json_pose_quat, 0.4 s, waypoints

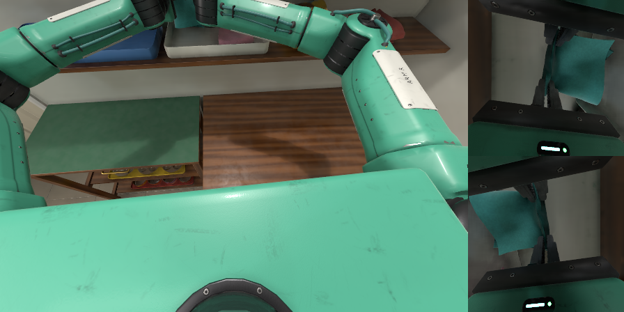R 856 33 1258, 98 15 -12, 12 0 99, 6. L 859 119 1258, 97 -20 -12, -12 1 -99, 6. Base. Camera 119 -6 1471, 44 -5 -90, -11 -99 0
{"right": {"position": [0.856, 0.033, 1.258], "rotation": [0.428, 0.493, 0.562, 0.508], "gripper": 0.006}, "left": {"position": [0.859, 0.119, 1.258], "rotation": [0.414, -0.477, 0.576, -0.518], "gripper": 0.006}, "base": [0.000, 0.000, 0.000]}

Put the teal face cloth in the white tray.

{"right": {"position": [0.802, 0.032, 1.200], "rotation": [0.308, 0.585, 0.632, 0.405], "gripper": 0.005}, "left": {"position": [0.803, 0.120, 1.199], "rotation": [0.297, -0.567, 0.647, -0.414], "gripper": 0.005}}
